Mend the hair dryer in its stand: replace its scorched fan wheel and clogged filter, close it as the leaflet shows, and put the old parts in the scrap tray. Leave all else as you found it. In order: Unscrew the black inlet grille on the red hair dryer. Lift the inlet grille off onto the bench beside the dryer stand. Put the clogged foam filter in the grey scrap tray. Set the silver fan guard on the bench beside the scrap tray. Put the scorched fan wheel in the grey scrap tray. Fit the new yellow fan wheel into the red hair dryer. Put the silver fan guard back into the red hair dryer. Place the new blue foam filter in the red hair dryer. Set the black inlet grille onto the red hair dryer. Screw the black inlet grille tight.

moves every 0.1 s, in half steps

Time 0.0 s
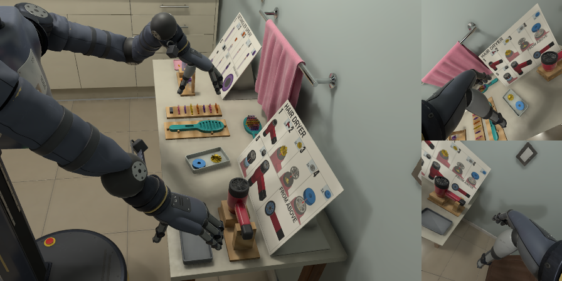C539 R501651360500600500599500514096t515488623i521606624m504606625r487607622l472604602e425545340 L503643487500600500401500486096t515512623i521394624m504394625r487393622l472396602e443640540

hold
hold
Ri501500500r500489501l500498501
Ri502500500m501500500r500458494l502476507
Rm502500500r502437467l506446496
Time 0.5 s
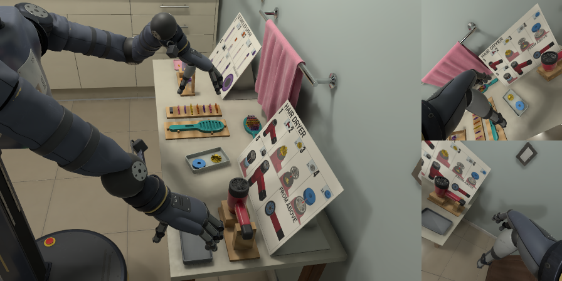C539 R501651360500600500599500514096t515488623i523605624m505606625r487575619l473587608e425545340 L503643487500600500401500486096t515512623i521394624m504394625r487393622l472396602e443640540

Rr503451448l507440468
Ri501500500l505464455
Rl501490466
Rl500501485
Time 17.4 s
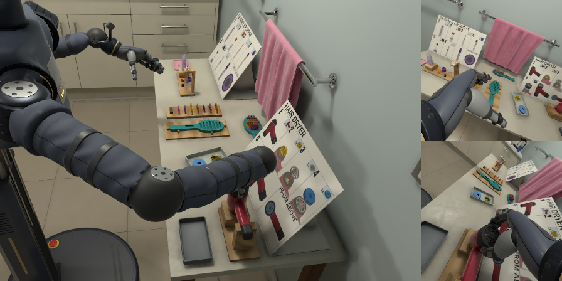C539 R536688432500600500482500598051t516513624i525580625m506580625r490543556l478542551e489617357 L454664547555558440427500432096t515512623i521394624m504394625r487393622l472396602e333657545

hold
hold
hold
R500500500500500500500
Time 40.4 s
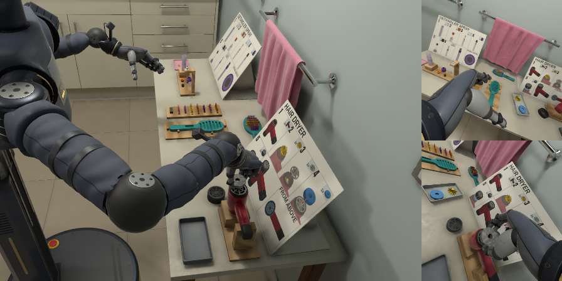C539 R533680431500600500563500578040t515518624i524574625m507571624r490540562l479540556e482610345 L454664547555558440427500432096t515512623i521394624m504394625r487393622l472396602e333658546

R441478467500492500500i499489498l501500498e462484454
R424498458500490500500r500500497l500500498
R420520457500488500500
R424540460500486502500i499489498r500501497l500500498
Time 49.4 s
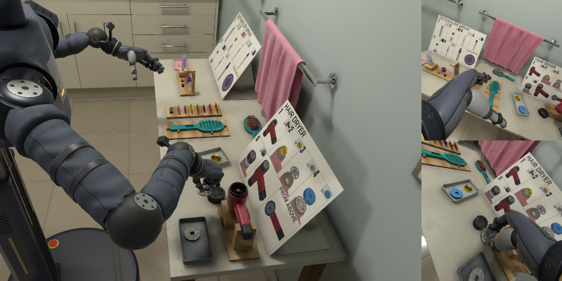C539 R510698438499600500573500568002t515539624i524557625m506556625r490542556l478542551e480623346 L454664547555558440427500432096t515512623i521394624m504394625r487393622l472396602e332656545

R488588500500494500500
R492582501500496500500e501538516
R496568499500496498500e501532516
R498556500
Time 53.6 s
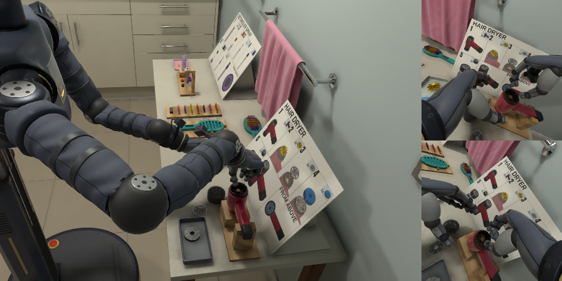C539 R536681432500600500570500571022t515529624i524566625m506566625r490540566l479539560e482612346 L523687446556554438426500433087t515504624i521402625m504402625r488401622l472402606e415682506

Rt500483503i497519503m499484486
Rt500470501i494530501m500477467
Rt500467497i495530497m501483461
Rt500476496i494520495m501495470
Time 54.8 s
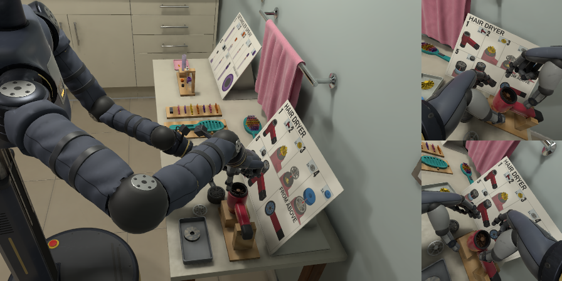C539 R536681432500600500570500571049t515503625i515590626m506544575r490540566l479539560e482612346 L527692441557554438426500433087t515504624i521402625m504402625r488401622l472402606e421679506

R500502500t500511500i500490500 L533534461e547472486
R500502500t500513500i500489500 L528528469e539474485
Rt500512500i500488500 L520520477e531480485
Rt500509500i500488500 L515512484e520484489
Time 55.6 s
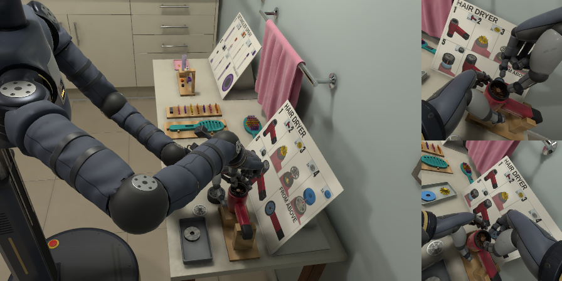C539 R536682432500600500570500571010t515528625i515562626m506544575r490540566l479539560e482612346 L535699433556554438426500433087t515504624i521402625m504402625r488401622l472402606e431672502

R500500500t501512496i502485495m500500498r500500498l500500498 L500500500
R500504500t500504500i500499500m500500499r499500500l500500499 Lt500495500i500505500m500504500r500504500l500504502
R498512500t500508498i501494498m500500499r500500499l500500499 Lt500494500m500505500r500505500l500505502
R498520500t499497502i499507502m500500501r500500501l500500501 Lt500494500i500505500m500505500r500505500l500505502e507494507
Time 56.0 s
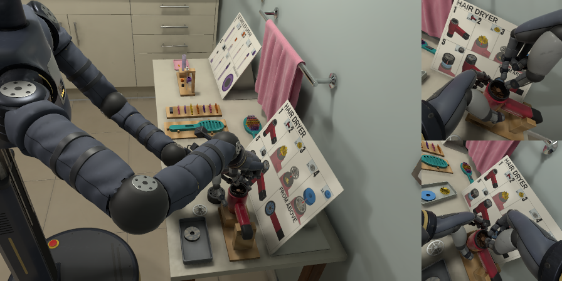C539 R536683432500600500570500571000t515535623i516555624m506544573r490540565l479539559e482613346 L535699433556554438426500433079t515500624i521406625m504405625r488404622l472406607e431672502

R500526500t500502500i500499500 Lt500494500i500505500m500505500r500505500l500503501
R500526500t501509497i501492497m500500497r500501498l500500498 Lt500494500i500505500m500505500r500505500l500508501
R500522500t500499501i499503501m500500501r500501500l500500501 Lt500494500i500505500m500505500r500505500
R500518500i499507502m500500501r500500501l500500501 Lt500495500i500505500m500505500r500505500l500506500
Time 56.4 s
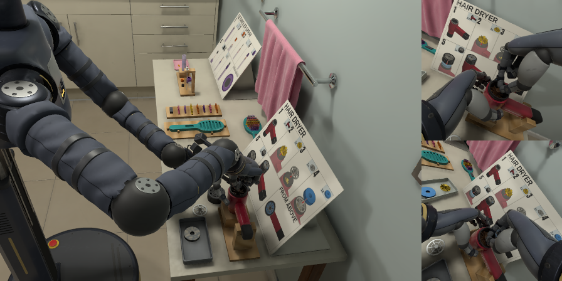C539 R536688432500600500570500571000t516539622i517552623m506544572r490540565l479539558e483615347 L535699433556554438426500433068t515494624i521412625m504411625r488410622l472413609e432671502

R500516500 Lt500495500i500505500m500505500r500505500l500505500
R500514502t500498500 Lt500495500i500505500m500505500r500505500l500506500
R500514502 Lt500496500i500505500m500505500r500505500l500506500
R500514500 Lt500501500i501500500m500505500r500505500l500506500
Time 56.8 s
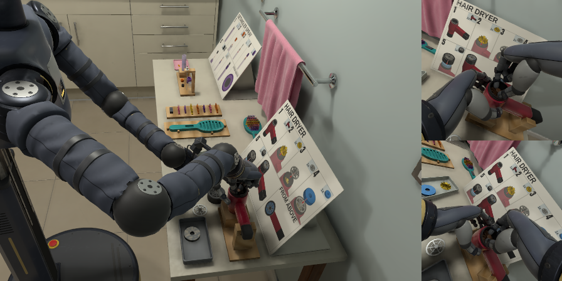C539 R536691432500600500570500571002t515534624i516559625m506544574r490540566l478539560e483616348 L535699433556554438426500433057t515489624i521417625m504417625r488417622l472422609e432671502

Lt500495500i500502500m500501500r500506500l500499500
R498510498 Lt500484498i500508499m500503499r500504500
Ri499502500 Lt501473496i499514499m500506499
Lt502471494i499516498m500509498r500504499
Rt500504499i500497499 Lt502471494i499518498m500510498l500501500
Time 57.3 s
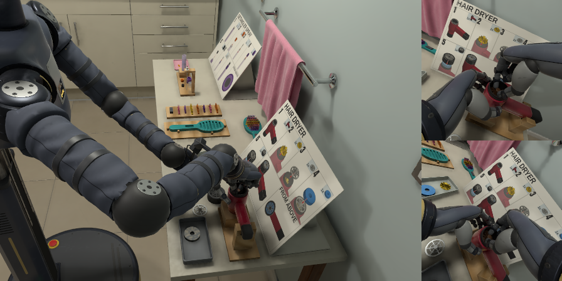C539 R536692432500600501570499571002t515534624i516559625m506544574r490540566l478539560e483617348 L534699433556554438426500433054t515486624i521417625m504417625r488422621l472421609e432671502

Rt502515495i503486495m500500498r500500498l501500498 Lm500511498
Rt503526489i504476489m500500497r500500497 Lr500504500
Rt504529487i505473487m500500497r500500497l501500497
Rm500500497r500500497
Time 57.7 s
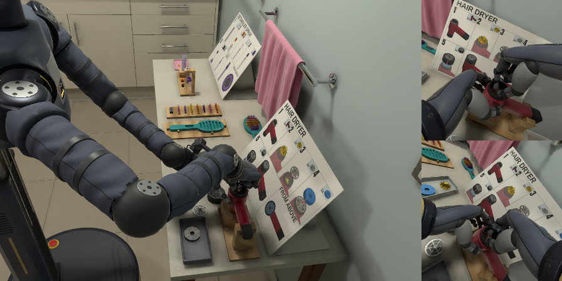C539 R536692432500600501570499571000t516536623i517557625m506544571r490540563l479539557e483617348 L535699433556554438426500433054t515487624i521418625m504418625r487422622l472422609e432671503

Rm500500497r500500497l501500497
Rm500500497r500500497 L500500500
Rm500500497r500500497l500500498
R498506498m500500497r500500497l500500498
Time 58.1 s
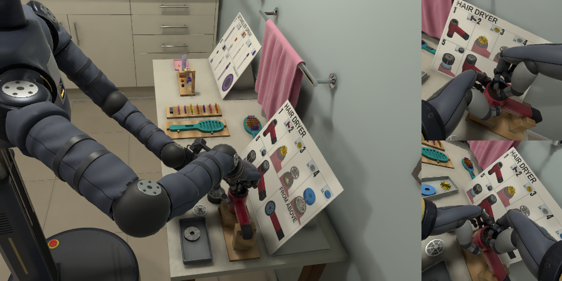C539 R536692432500600501570499571000t515536623i517556625m506544567r490540560l479539554e483617348 L535699433556554438426500433054t515487624i521418625m504418625r487422622l472422609e432671503

hold
R500504498m500500497r500501498l500501498
R500502498
R500500498
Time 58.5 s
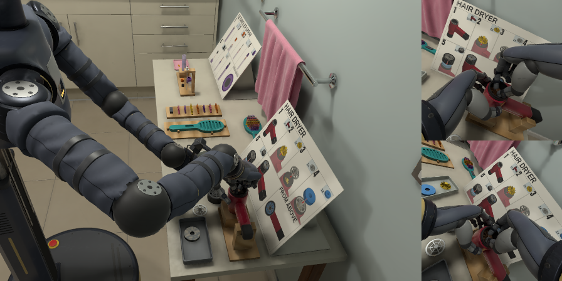C539 R536692432500600500570500571000t515536623i517557625m506544564r491541557l479540552e483617348 L535699433556554438426500433054t515487624i521418625m504418625r487422622l472422609e432671503

R500496498m500501498r499501499l500501499
R500492498
R500488498t503520492i504480491r499501499l500501499
R500486500t503521491i504478490r500501499
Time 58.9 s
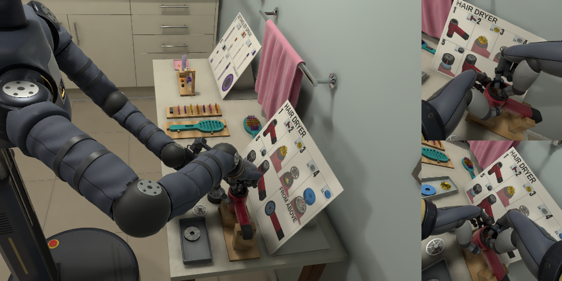C539 R536690432500600500570500571000t515537623i516557625m507545562r490542556l478541551e483616347 L535699433556554438426500433054t515487624i521418625m504418625r487423622l472422609e432671503

R500484500t503524490i505476488r500502499
R498488500t502517494i503482493
R500484500t502511497i502488496
R500478500t502511496
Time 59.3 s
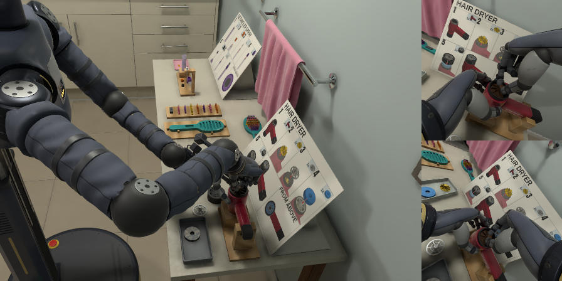C539 R536687432500600500570500571000t515536624i516557625m507545562r490543556l478542551e482615347 L535699433556554438426500433054t515487624i521418625m504418625r487423622l472422609e432671503

R500472500t502512496
R500472500
R500482500
hold
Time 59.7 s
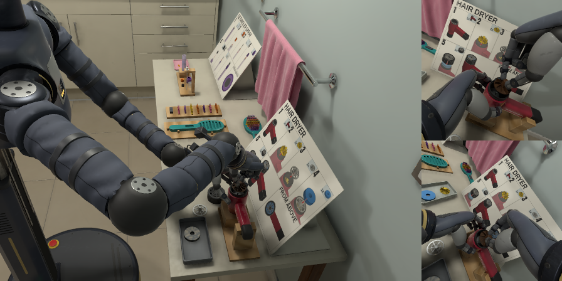C539 R536682431500600500570500571000t515536624i516557625m507545562r490543556l478542551e482613346 L535699433556554438426500433054t515487624i521418625m504418625r487423622l472422609e432671503

hold
hold
R500498502t501510497i502490496 Lt501485498i499509499m500505499r500502500
R498492502t501509497i501491496 Lt501500500i500501500m500501500r500501500e509492508
R496476497t501508498i501492497 L500498502t500501500i500498500m500498500r500498500l500498500
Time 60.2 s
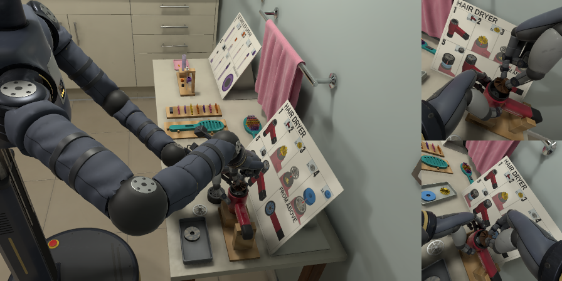C539 R536681432500600500570500571001t515536624i516558625m507545562r490543556l478542551e482613346 L535699433557555438426500433056t515489624i521418625m504418625r487423622l472422609e433671503

R492466490t501507498i501493498 L497496504t500502500i500497500m500497500r500497500l500497500e512492514
R478476478 L485486514t500502500i500496500m500496500r500495500l500495500e510492534
R462496461i501493498 L475474528t500508500i500493500m500493500r500489500l500490500e506492554
R451524446t501506498 L462462544t500515500i500486500m500486500r500484500l500483496e494496568
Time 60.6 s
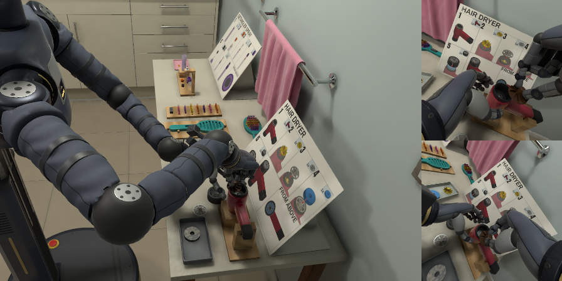C539 R530678425500600500570500571001t515535624i516558625m507545562r490543556l478542551e477611340 L531695437557554438426500432069t515495625i521410626m504411625r487413622l472412609e435669511

R442548439 L452454554i500489500r500486500l500486496e480502576
R442562439500502500500 L445452565m500494500r500491500e471502582
R446568441 L442456571l501498499e461504580
R449574444i501494498m500500501 L443462577l501500500e450506576
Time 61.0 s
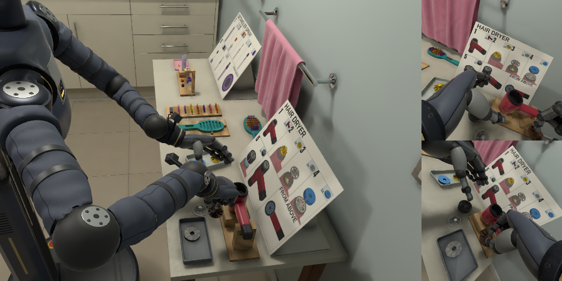C539 R519690413500600500571500570001t515535624i516558625m507545562r490543556l478542551e466613330 L520686450557555438426500432088t515505624i521402626m504402625r487401622l472401605e428669528

R455576447r500500501l500500501 L443466579e445500577
R461572456 L441470581e445490581
R470566466 L440472583e442484583
R479558480 L442474585e440478583
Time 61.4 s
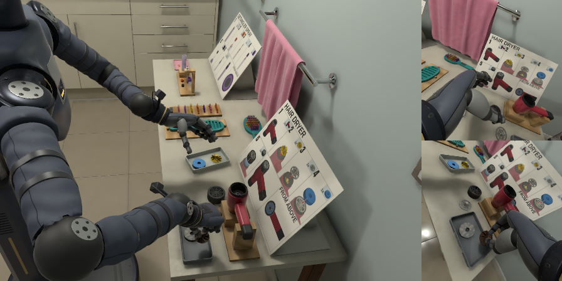C539 R510707403500600500571500571001t515535624i516558625m507545563r490543557l478542552e460615326 L505678470557555438426500432088t515505624i521402626m504402625r487401622l472401605e416668545

R490546490500502500500 L444476585e436470582
R496526497 L444478583e431462579
L444478583e425452576
L444480585e422444573
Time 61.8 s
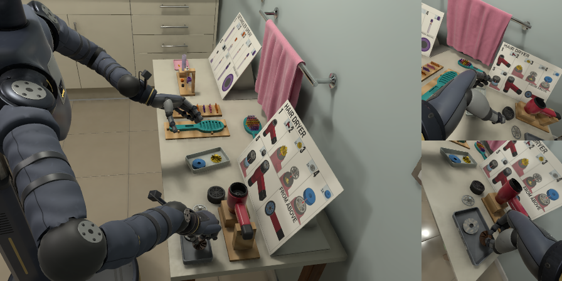C539 R509712402500600500571500570001t515535624i516558625m507545563r490543557l478542552e461618327 L493674488557555438426500432088t515505624i521402626m504402625r487401622l472401605e401660563

L444482585e416436570
L444482583e413426563
L446482586e410412557
L446484586e410402549
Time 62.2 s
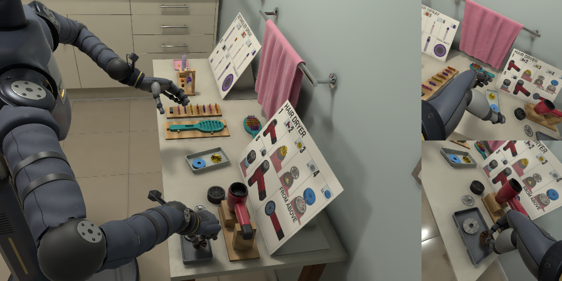C539 R509712402500600500571500570001t515535624i516558625m507545563r490543557l478542552e461618327 L482670505557554438426500432088t515505624i521402626m504402625r487401622l472401605e382643577

L444486585e412392537
L444486585
L447486582
L461490558
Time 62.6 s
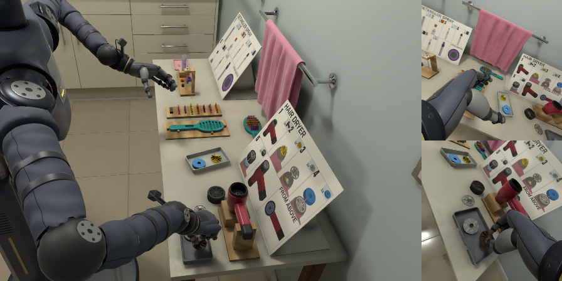C539 R509712402500600500571500570001t515535624i516558625m507545563r490543557l478542552e461618327 L468667525556555438426500433088t515505624i521402626m504402625r487401622l472401605e364618583

L477494535
L487496526
L487498524
L486498524
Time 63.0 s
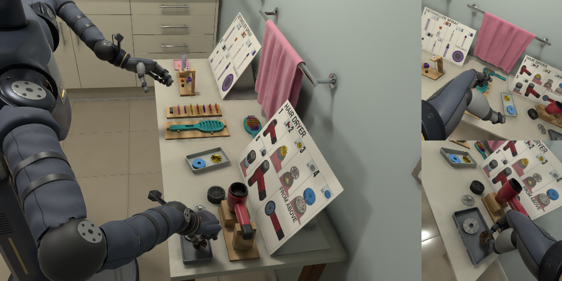C539 R509712402500600500571500570001t515535624i516558625m507545563r490543557l478542552e461618327 L465666530556554438426500433088t515505624i521402626m504402625r487401622l472401605e360607583

L484496523
L484496523e481474494
L486496524e471490491
L487494524e463500489
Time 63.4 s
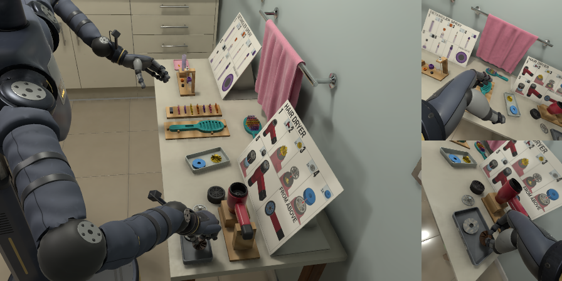C539 R509712402500600500572500570001t515535624i516558625m507545563r490543557l478542552e461618327 L462665536556554438426500433088t515505624i521402626m504402625r487401622l472401605e355602581

L486496524e464502487
L484496523e466500488
L484498523e468498486
L486496524e470500486
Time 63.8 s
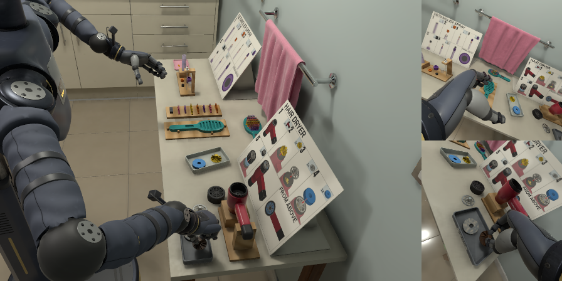C539 R509712402500600500571500570001t515535624i516558625m507545563r490543557l478542552e461618327 L458664540557554438426500433088t515505624i521402626m504402625r487401622l472401605e348602578

L482498529e462504483
L479494537e455504478
L481496527
hold
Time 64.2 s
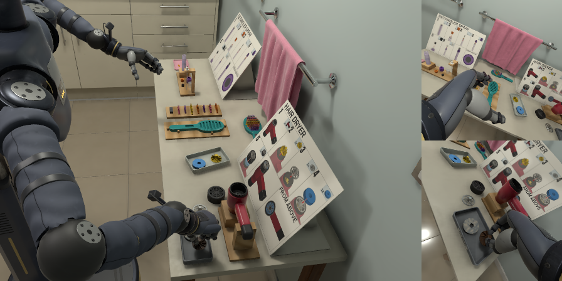C539 R509712402500600500571500570001t515535624i516558625m507545563r490543557l478542552e460618327 L454664547556554438426500433088t515505624i521402626m504402625r487401622l472401605e340603574

L500500502
hold
hold
hold
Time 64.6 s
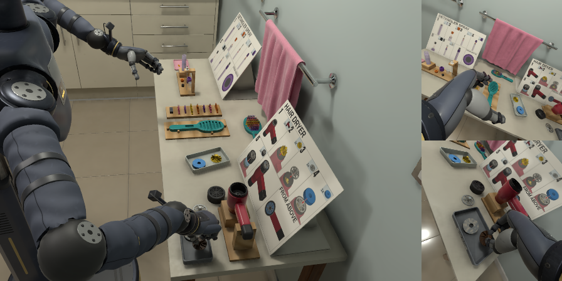C539 R509712402500600500572500570001t515535624i516558625m507545563r490543557l478542552e460618327 L454664547556554438426500433088t515505624i521402626m504402625r487401622l472401605e339603574

R500514500
R500528500
R500530500
R500526500
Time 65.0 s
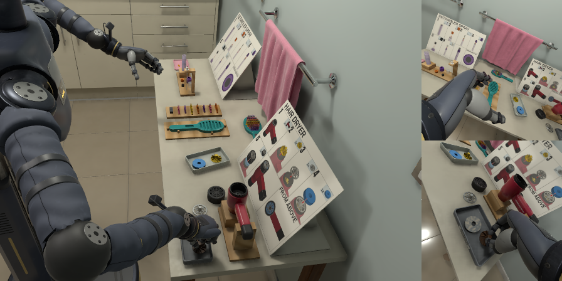C539 R509717402500600500571500570001t515535624i516558625m507545563r490543557l478542552e462620328 L454664547556554438426500433088t515505624i521402626m504402625r487401622l472401605e339603574

R498520500
R498514500
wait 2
Rt501508498i501493498
Rt501506498i501494498
Ri501495498
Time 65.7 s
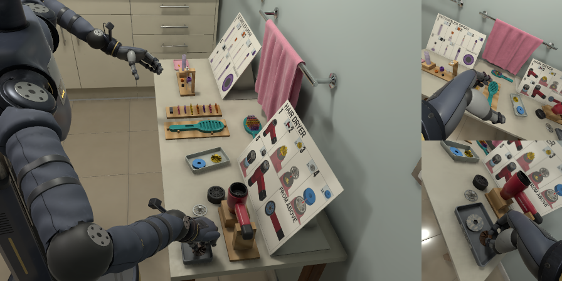C539 R509720402500600500572500570001t515535624i516557625m507545563r490543557l478542552e462622329 L454664547556554438426500433088t515505624i521402626m504402625r487401622l472401605e339603574

R500502500500498500500t500502500i500498500
R500502500500496500500t500499500i500501500
R500500500500496500500t500498500i500502500
R500500500500496500500t500496500i500503500
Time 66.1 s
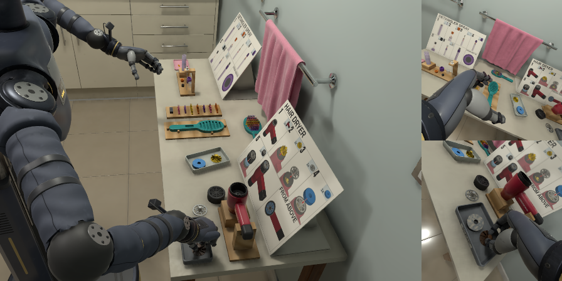C539 R509720402500600500570500571003t515534624i516559625m507545563r490543557l478542552e462622329 L454664547556554438426500433088t515505624i521402626m504402625r487401622l472401605e339603574

R502498500500494500500
R502494500i499503500m500500502r500499502l500500501
R500476500500498500500t500499500m500497504r500498503l501498503
R500458502t500499500i499502500m500499504r500497504l501497504e495472493
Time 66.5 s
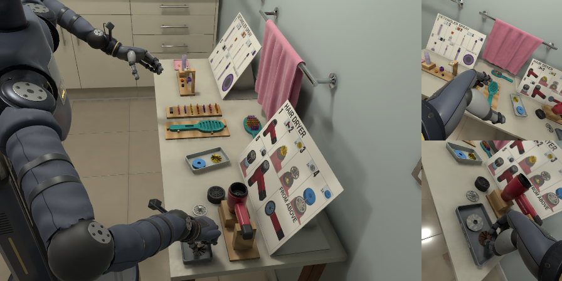C539 R509719402500600500568500573008t515531624i516562625m507545565r490542558l478541552e462620329 L454664547556554438426500433088t515505624i521402626m504402625r487401622l472401605e339603574

R502442511m500498505r500497504l501499505
R504434525i500501500m500500507r500498503l500500504
R505438550r500500502
R511446571t500499500r500500502l500500502
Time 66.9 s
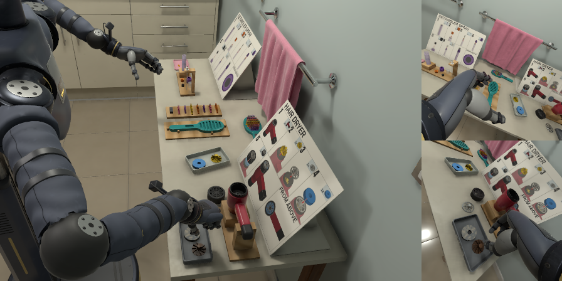C539 R510706406500600500568500573008t515530624i515564625m507542572r490539563l478539558e463615328 L454664547557554438426500433088t515505624i521402626m504402625r487401622l472401605e340602574

R513460586500502500500
R513472594r500500502e560512552
R513480598r500501501e564514560
R513484598500502500500r500501501e563516566
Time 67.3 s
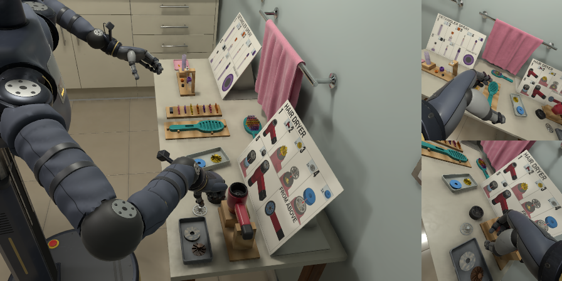C539 R513697428500600500568500573009t515529624i515564625m507543574r490539565l478539559e475618339 L454664547557554438426500433088t515505624i521402626m504402625r487401622l472401605e339602574

R511490597r500501501
R511494597500502500500
R510500599
R512504600
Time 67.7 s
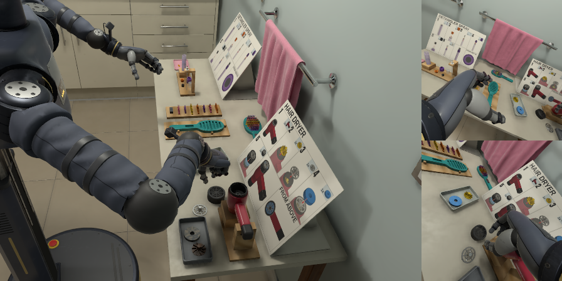C539 R515696450500600500570500572009t515529624i515564625m507543574r490540566l478539559e487622356 L454664547556554438426500433088t515505624i521402626m504402625r487401622l472401605e339603574

R512506600e540518593
R512508600500502500500e534514594
R512512600e525518596
R513516598502502498500e517522597
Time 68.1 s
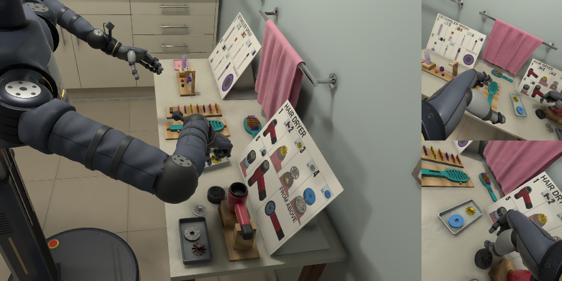C539 R518698472499600499570501571009t515529624i515564625m507543574r490540566l478539559e494626377 L454664547556554438426500433088t515505624i521402626m504402625r487401622l472401605e339602574

R511520596
R511522594500502498500
R511526585
R509530571
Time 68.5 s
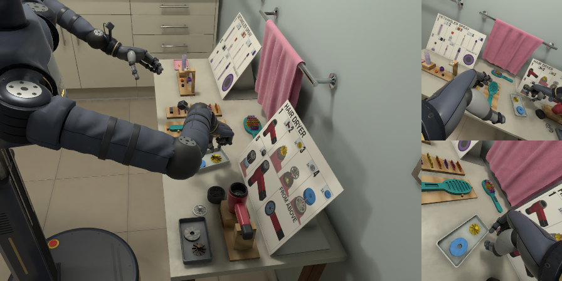C539 R520703492500600500571501570009t515529624i515564625m507543574r490540566l478539559e495632398 L454664547556554438426500433088t515505624i521402626m504402625r487401622l472401605e339602574

R507532550
R506530532e491514539
R504520513
R502506502
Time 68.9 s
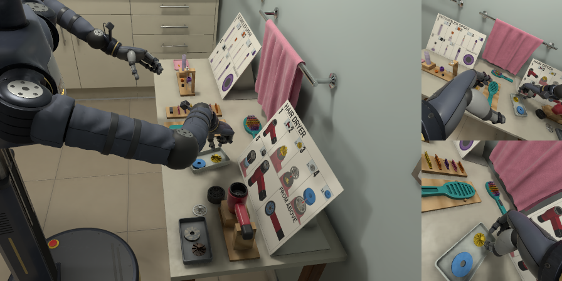C539 R521709501500600500571500570009t515529624i515564625m507543574r490540566l478539559e493635407 L454664547556554438426500433088t515505624i521402626m504402625r487401622l472401605e339602574

hold
hold
R500518500
R502536502
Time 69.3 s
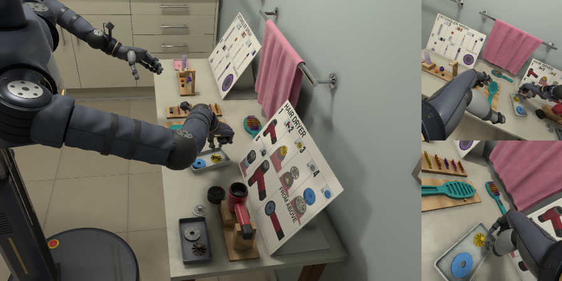C539 R521710501500600500571500570009t515529624i515564625m507543574r490540566l478539559e493636407 L454664547556554438426500433088t515505624i521402626m504402625r487401622l472401605e339603574

R500542502
R500536500
R500526500
R498518500
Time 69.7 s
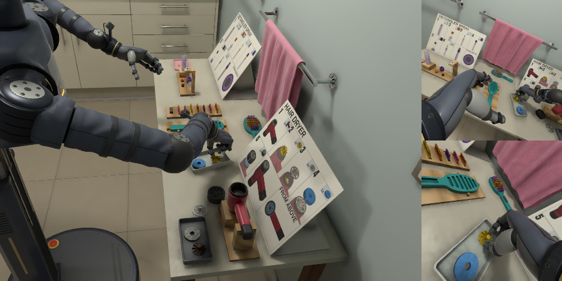C539 R521718501500600500571500570009t515529624i515564625m507543574r490540566l478539559e490640409 L454664547556554438426500433088t515505624i521402626m504402625r487401622l472401605e339603574

hold
R500502498
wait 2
R500500500t500503500i500497500
R500500500500498500500t500504500i500496500
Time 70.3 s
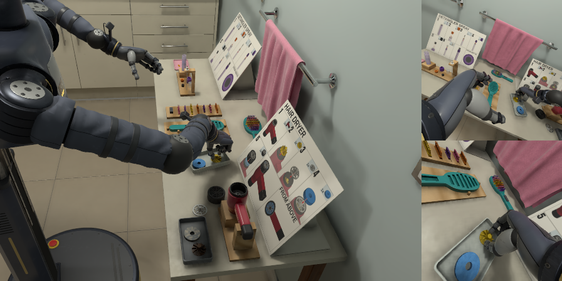C539 R521719501500600500571500570008t515530624i515563625m507543574r490540566l478539559e490641410 L454664547556554438426500433088t515505624i521402626m504402625r487401622l472401605e339603574

R500500500500496500500i500496500
R502500500500494500500t500504500i500496500
Ri501496500
R500500500500496500500t500503500i501495500
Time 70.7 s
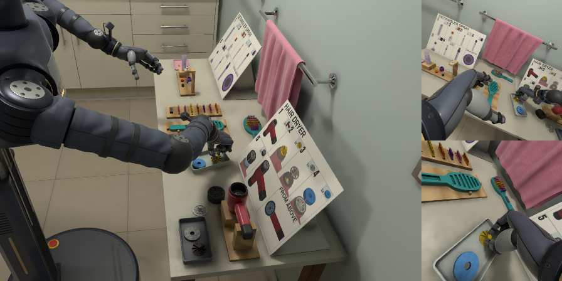C539 R522720501500600500569500573002t515534624i516559626m507543574r490540566l478539559e490641410 L454664547556554438426500433088t515505624i521402626m504402625r487401622l472401605e339603574

R500500500500494500500t500502499i500498499
Rt501507498i501493497m500500499r500500498l501500499
R500500500500496500500t501511496i502489496m500500497r500500497l501500497
R500498500500494500500t501512496i502489496r500500497
